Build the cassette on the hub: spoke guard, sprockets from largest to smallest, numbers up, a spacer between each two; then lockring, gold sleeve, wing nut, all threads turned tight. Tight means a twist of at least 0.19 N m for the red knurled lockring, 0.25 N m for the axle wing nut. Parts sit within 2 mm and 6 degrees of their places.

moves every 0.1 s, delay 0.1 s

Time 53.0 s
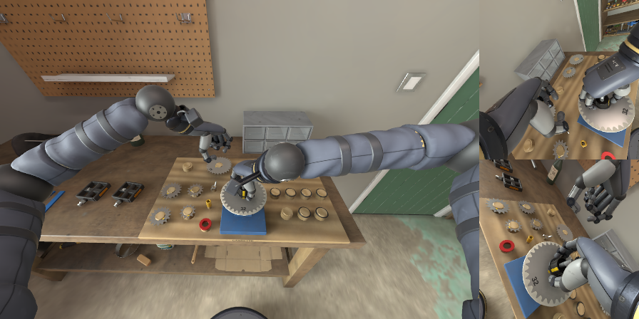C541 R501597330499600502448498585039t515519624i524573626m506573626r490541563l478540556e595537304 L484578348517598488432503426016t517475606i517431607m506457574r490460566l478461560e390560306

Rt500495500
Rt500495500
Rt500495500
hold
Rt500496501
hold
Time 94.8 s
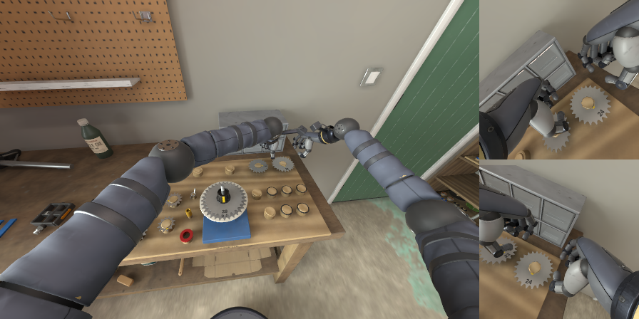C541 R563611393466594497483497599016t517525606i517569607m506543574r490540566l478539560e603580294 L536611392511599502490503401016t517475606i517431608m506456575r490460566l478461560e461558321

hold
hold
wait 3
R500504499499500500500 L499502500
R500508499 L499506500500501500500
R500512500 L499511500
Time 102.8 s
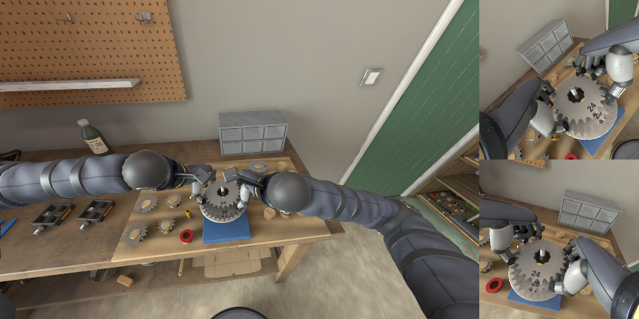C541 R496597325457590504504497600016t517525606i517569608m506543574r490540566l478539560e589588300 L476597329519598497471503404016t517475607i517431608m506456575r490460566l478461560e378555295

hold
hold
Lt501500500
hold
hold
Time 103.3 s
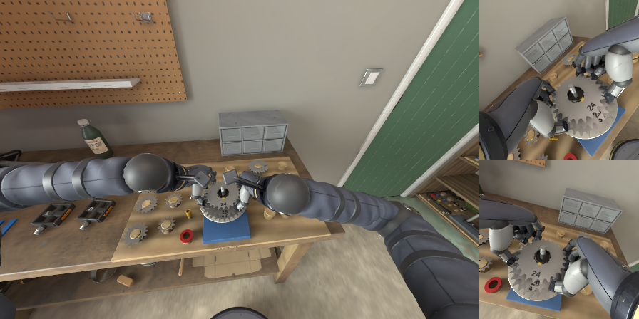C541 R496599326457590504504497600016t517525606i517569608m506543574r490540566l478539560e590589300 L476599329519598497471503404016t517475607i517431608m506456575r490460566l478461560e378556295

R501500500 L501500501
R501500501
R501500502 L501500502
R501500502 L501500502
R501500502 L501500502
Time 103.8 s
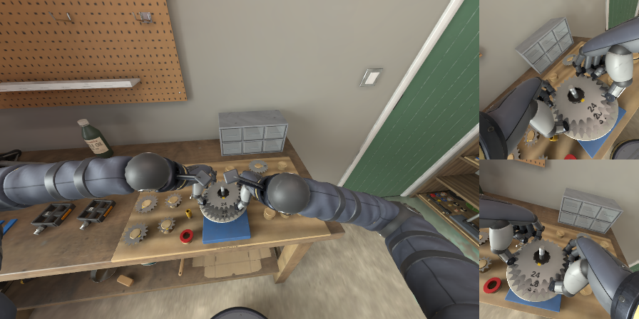C541 R496599326457590504504497600016t517525606i517569608m506543574r490540566l478539560e590589300 L476599330519598497471503404016t517475607i517431608m506456575r490460566l478461560e379556296

hold
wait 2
R500500499 L500499499
R500500498 Lt500499499
L500500499
L500500499
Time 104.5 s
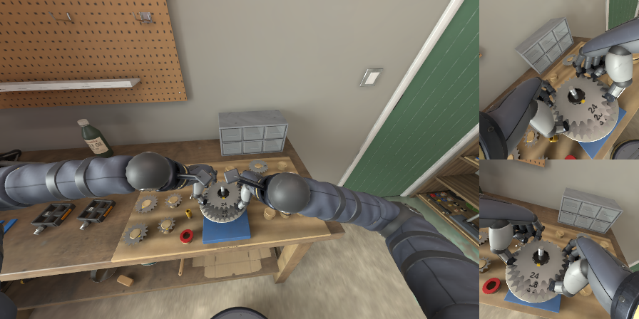C541 R496599326457590504504497600016t517525606i517569608m506543574r490540566l478539560e590589299 L476599330520598497471503404016t517475606i517431608m506456575r490460566l478461560e379556296

hold
hold
Ri500499500
Lt500500501
Lt500501501
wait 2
R500501500 L500501500
R500503500 L500503500
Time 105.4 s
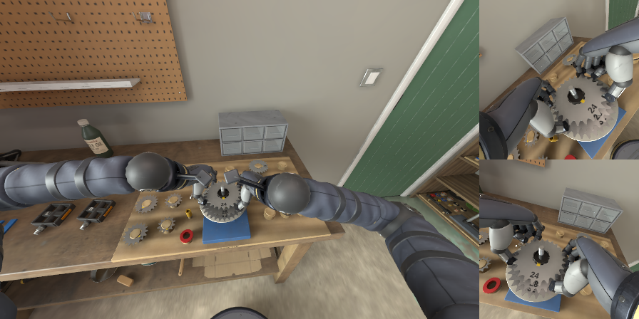C541 R496599326457590504504497600016t517525606i517568608m506543574r490540566l478539560e590589299 L476599330520598497471503404016t517475607i517431608m506456575r490460566l478461560e379556296

R501503500 L499503500
R502501500 L498502500
R504500500e506497499 L497500500
R506500499 L495500501
R506500499 L494499502
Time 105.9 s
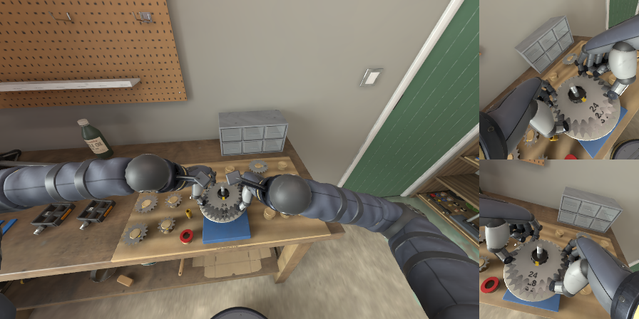C541 R498600326457590504504497600016t517525606i517568608m506543574r490540566l478539560e592589299 L475600330520598497471503404016t517475607i517431608m506456575r490460566l478461560e378557295

R506499500 L494499502
R506498500 L494498502
R506496500 L494496502
R507486500 L494486502
R509474500 L492475502
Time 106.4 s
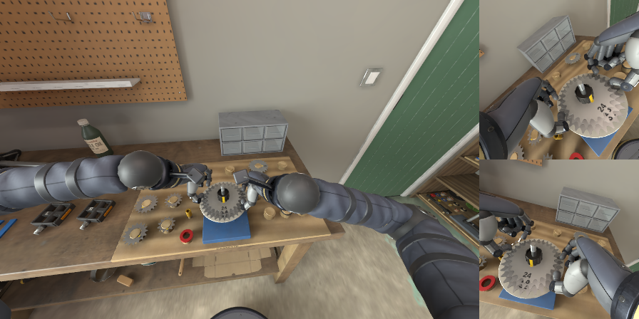C541 R501598326457590504504498600016t517525606i517568608m506543574r490540566l478539560e595588297 L472598331520598497471503404016t517475607i517431608m506456575r490460566l478461560e376556292

R511467499e502490505 L490468502e493483491
R511465499e505476507 L489465502
R509471499e506475506 L491470502500501500500
R507478500 L493479502
R503489500 L497489501
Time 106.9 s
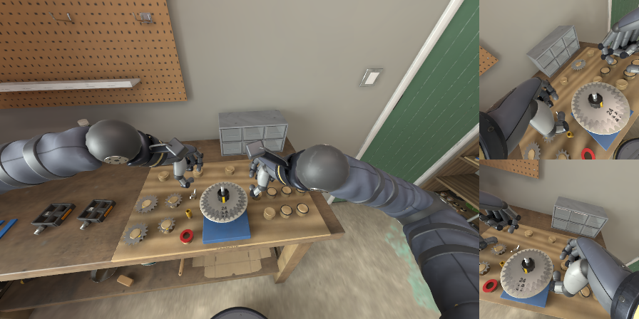C541 R506582326457590504504497600016t517525606i517568608m506543574r490540566l478539560e597578300 L467582333520598497470503405016t517475607i517431608m506456575r490460566l478461560e373549288

hold
R500500500 L500500500
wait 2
Rt500500501i500502502m500500501
Rt500495509i500509511m500501510
Rt501484516i502523517m499514535
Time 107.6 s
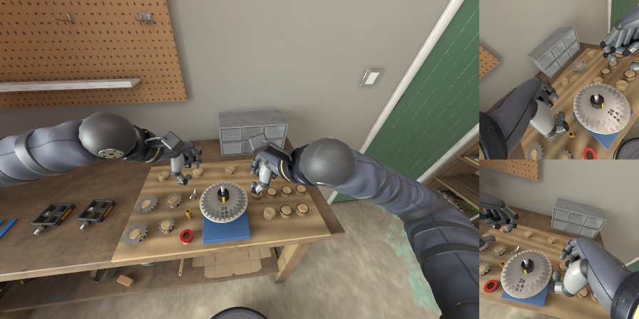C541 R507581326457590504504497600016t517525606i517568608m506543574r490540566l478539560e597577300 L466580333520598497470503405016t517475607i517431608m506456575r490460566l478461560e372548288

Rt499471516i502533513m499537547
Rt498473509i505526505m500557538
Rt500480501i506513499m501550516
Rt499491498m501529502
Rt499496499m501511499
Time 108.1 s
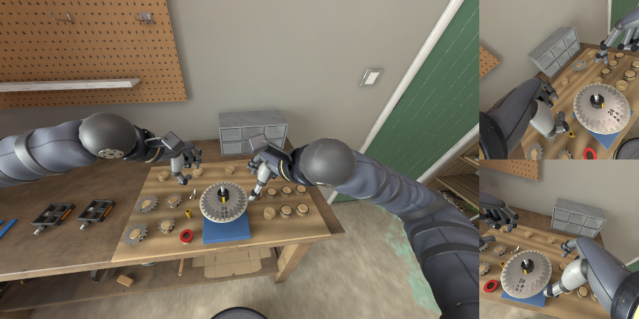C541 R507581326457590504504497600092t516493624i522605624m505596626r490540566l478539560e597577300 L466581333520598497470503405016t517475607i517431608m506456575r490460566l478461560e372548288

hold
R501501501t499509501i500498500m500495500 L499500501
R503505504500497498500t499516501i500490500m500487500 L495499504500503501500
R507510509500494496500m500487500 L488498508501507503500
R513519516500490492500t500512500m500487500 L478497515502514506500
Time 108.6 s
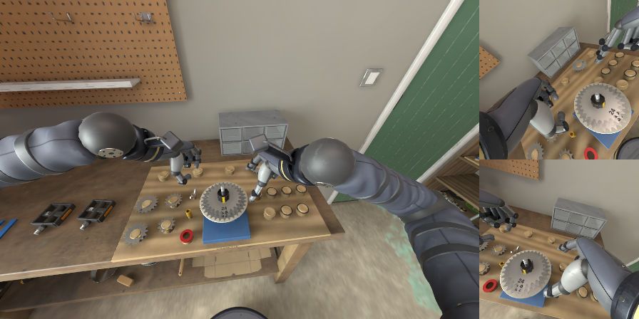C541 R507582326458591503502497600086t515498624i523597627m506600625r490540566l478539560e598577300 L465580333519598496468503405016t517475607i517431608m506456575r490460566l478461560e372548287

R518527523501486489500t500506500i500493499m500488500 L470496521502519508500
R523535529503482487500t500507500i500490499m500490500 L466495524503521509500
R527540532504480485500t500505500i500499500m500500501r500500499l501500499 L467495523504521508500
R528541532505479485500t500503500i500499500m500498500r500499500 L474496517504516506500
R526541530506480486500i500498500r500499500 L483498511503510504500
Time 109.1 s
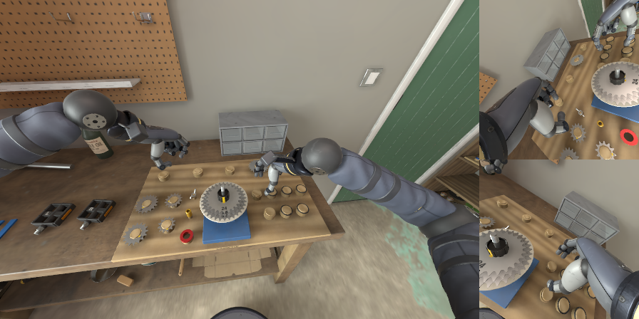C541 R519598339479598497474498596058t515511624i524584625m506584625r490540566l479539560e607579291 L449578344504600498439501421016t517475607i517431608m506456575r490460566l478461560e369549282

R521537524506484489500r500500499l500500499 L492499505502505503500
R516531518505488492500i501500500m500499500r500501500l500500501
R510521511504492495500t500503500i500499500m500498500r500501499l500500499
R505513505502496497500t500499500m500500501r500500501l500500501
R501506501t500502500i500497500m500499500r500500499l500500499
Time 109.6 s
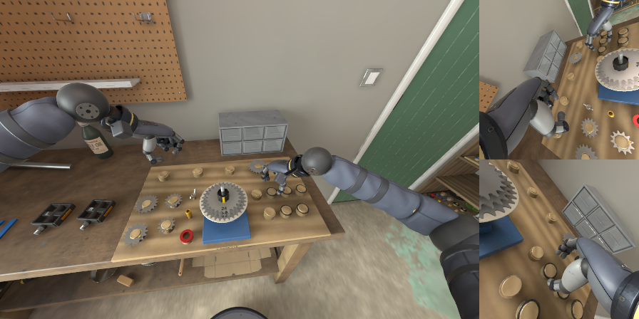C541 R530616351498600502448498585055t515513624i524584625m506582625r490540565l479539559e610582286 L445578348500600500432500427016t517475607i517431608m506456575r490460566l478461560e368550281

Rt500499500r500500501l500500501
Ri500499500
L500500500
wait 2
R500503500
R500507500
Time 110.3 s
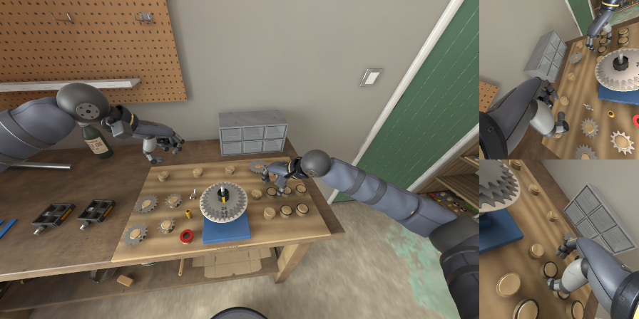C541 R530617351499600502447498585053t515513624i524581625m506581625r490540566l478539560e610582286 L445578348500600501432500427016t517475607i517431608m506456575r490460566l478461560e368550281

R500512500
R500515500
R500513500
R500508500
R500504500
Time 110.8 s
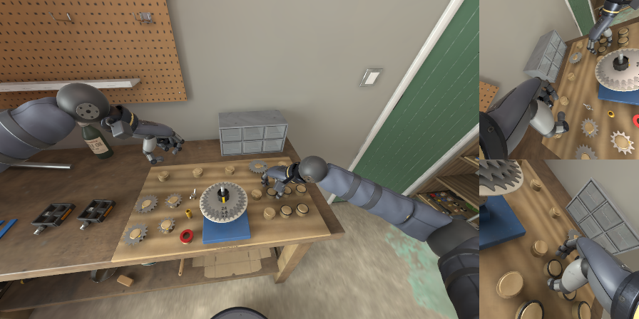C541 R530623351499600502447498585053t515513624i524581625m506581625r490540566l478539560e610585285 L445578348500600501432500427016t517475607i517431608m506456575r490460566l478461560e368550281

hold
hold
Rt500504500i500496500m500496500
Rt500505500i500495500m500495500
Ri500495500m500495500
Rt500504500i500495500m500495500
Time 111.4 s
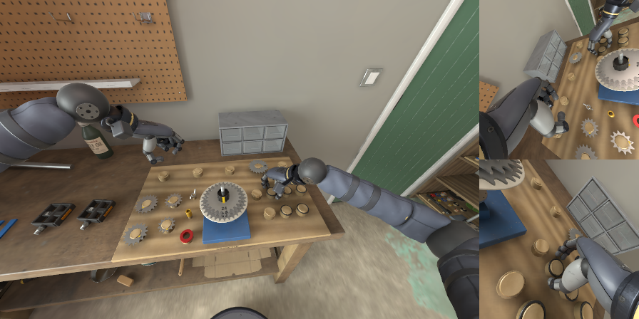C541 R530624351499600502447498585048t515515624i524578625m506578625r490540566l478539560e610585285 L445578348500600501432500427016t517475607i517431608m506456575r490460566l478461560e368550281

Rt500504500i500495500m500495500
Rt500504500i500495500m500495500
Rt500504500i500495500m500495500
Rt500499500i500495500m501500500
Rt500502500i500499500m500499500
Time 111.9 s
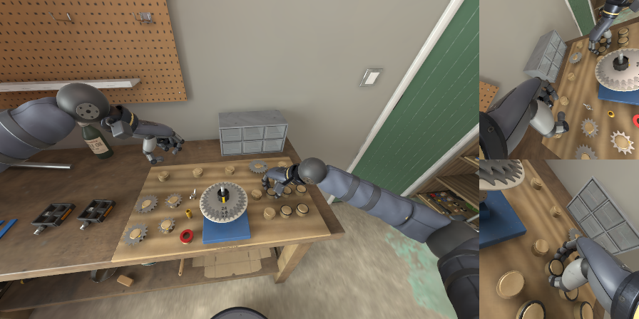C541 R530624351499600502447498585037t515519625i524571626m506572625r490540566l478539560e610585285 L445578348500600501432500427016t517475607i517431608m506456575r490460566l478461560e368550281

Rt500504499m500499499r500500498l501500498
Rt500506499i500500499m500498499
Rr500500497l500500498
Rt500504500i500498500l500500498
hold
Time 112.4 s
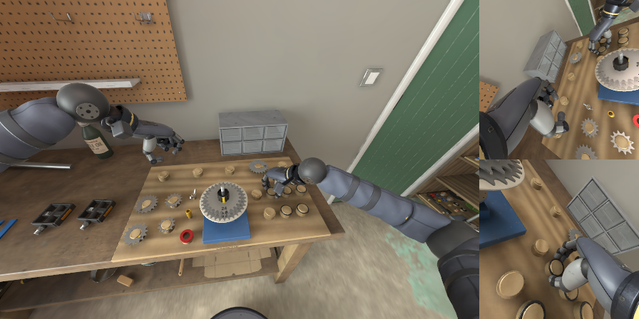C541 R530624351499600502447498585037t515520624i524571625m507572625r490540564l479539558e610585285 L445578348500600501432500427016t517475607i517431608m506456575r490460566l478461560e368550281

hold
hold
hold
R500498500
R500496500
R500492500e502493502
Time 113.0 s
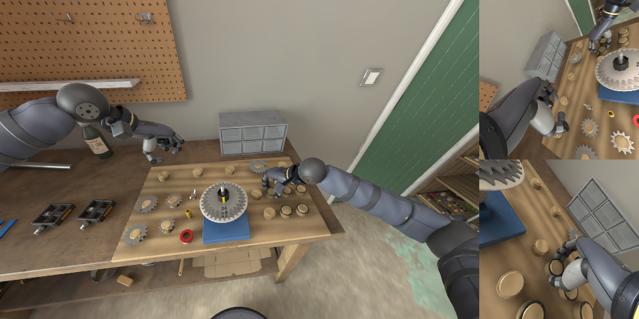C541 R530624351499600502447498585037t515519625i524571626m507572625r490540563l479539557e610585285 L445578348500600501432500427016t517475607i517431608m506456575r490460566l478461560e368550281

R500490500
R500493500
R500497499
hold
hold
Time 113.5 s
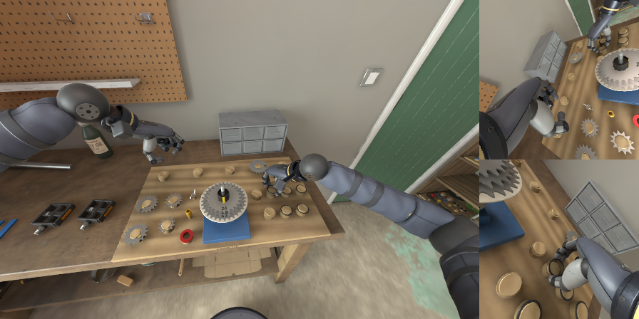C541 R530621351499600502447498585037t515519625i524571626m507572625r490540563l479539557e610583286 L445578348500600501432500427016t517475607i517431608m506456575r490460566l478461560e368550281

hold
R498496499t501504499i499498499m500498500
R495490497
R488482493
R482474489
R475466485
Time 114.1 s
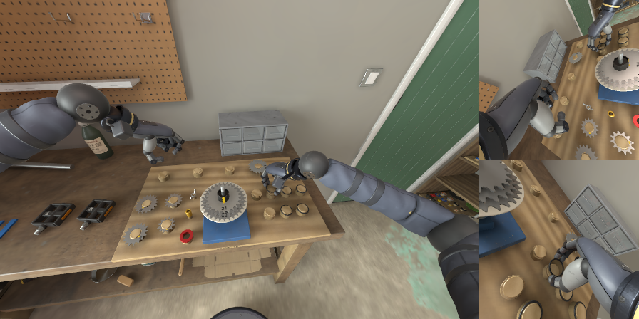C541 R528616350499600502447498585037t515519624i524571625m507572625r490540563l479539557e609582288 L445578348500600501432500427016t517475607i517431608m506456575r490460566l478461560e368550281

R470461482
R467459480
R466458479
R466458479e471478527
R466459479e469475526
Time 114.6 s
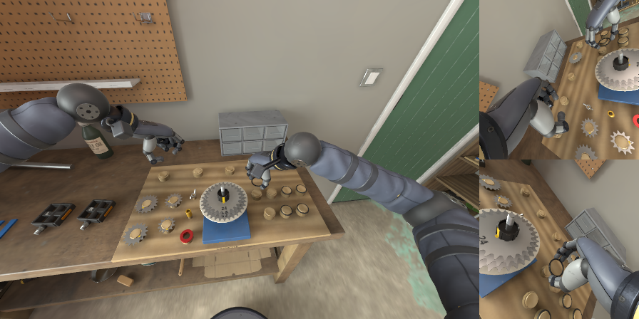C541 R511596340499600503447497585037t515519624i524571625m507572625r490540563l479539557e599575300 L445578348500600501432500427016t517475607i517431608m506456575r490460566l478461560e368550281

R466465479499500500500e467476523
R466473480
R469485481
R473497483
R480509488
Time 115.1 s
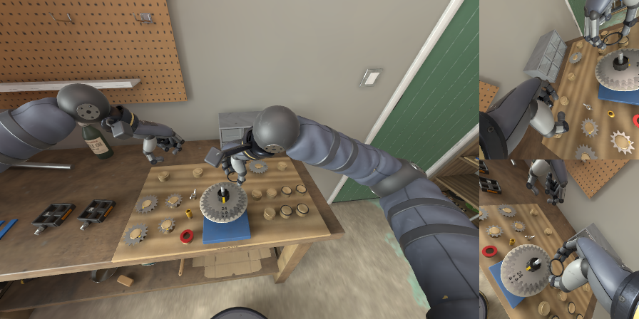C541 R493580330499600502447498585037t515519624i524571625m507572625r490540563l479539557e581564312 L445578348500600501432500427016t517475607i517431608m506456575r490460566l478461560e368550281

R486517492
R493519495
R498517498
R500513500
R501508500
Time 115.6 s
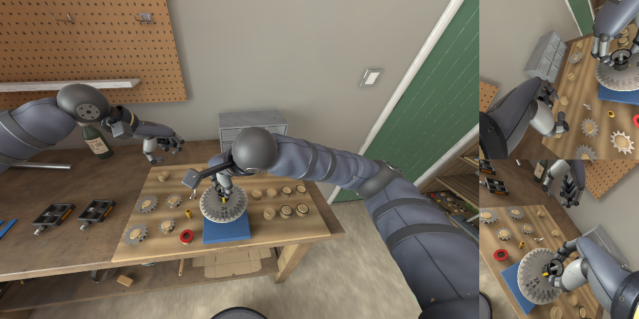C541 R486587326499600502447498585037t515519624i524571625m507572625r490540563l479539557e575568313 L445578348500600501432500427016t517475607i517431608m506456575r490460566l478461560e368550281

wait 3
R500500500
hold
hold
R500501499
R500503499
R500503499
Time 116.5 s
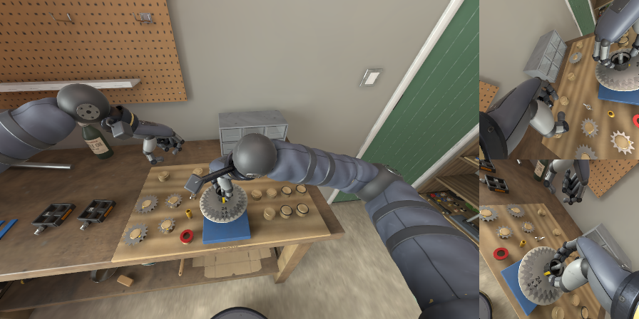C541 R486589326499600502447498585037t515519624i524571625m507572625r490540563l479539557e576570313 L445578348500600501432500427016t517475607i517431608m506456575r490460566l478461560e368550281

R500503500
R500504500
R500504500
R500502500
R500501500
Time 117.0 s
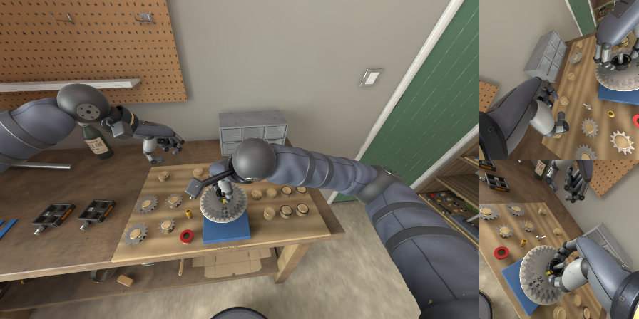C541 R486591326499600502447498585037t515519624i524571625m507572625r490540563l479539557e576571312 L445578348500600501432500427016t517475607i517431608m506456575r490460566l478461560e368550281

hold
hold
hold
R500503500t499504499
R500506500
R500508500
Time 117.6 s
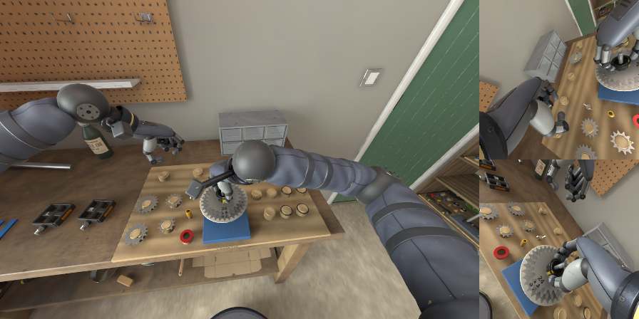C541 R486593326499600502447498585037t515519624i524571625m507572625r490540563l479539557e576571312 L445578348500600501432500427016t517475607i517431608m506456575r490460566l478461560e368550281

R500507500t500503500i500499500
R501504499t500501500m500499500
Rt500499500i500501500m500501500
R500500500t500498500i500502500m500502500
Rt500496500i500504500m500504500
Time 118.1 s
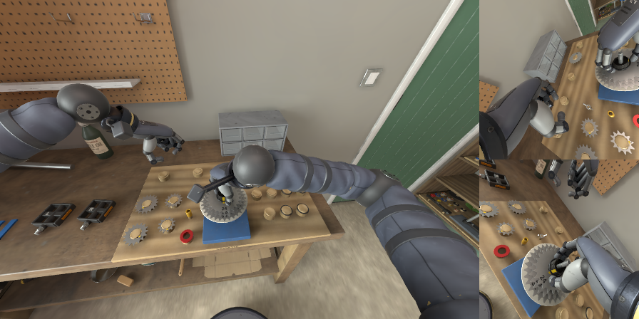C541 R486595326499600502447498585039t514519624i524572625m507573626r490540563l479539557e576573311 L445578348500600501432500427016t517475607i517431608m506456575r490460566l478461560e368550281

Rt501496500i500504500m500504500
Rt501496500
hold
Rt500498500
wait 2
Rt500499500
R500499500
R500492500
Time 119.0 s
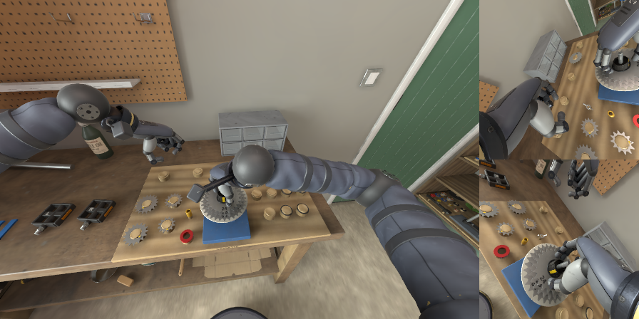C541 R486595326499600502447498585048t515514624i524576625m507577626r490540563l479539557e576573312 L445578348500600501432500427016t517475607i517431608m506456575r490460566l478461560e368550281

R500483500t500501500i500501500m500502500r500500501l500500501
R500474500t500502500i500502500m500501500r500500502l500500502
R500468499
R500470499r500500502l500500502
R500478500
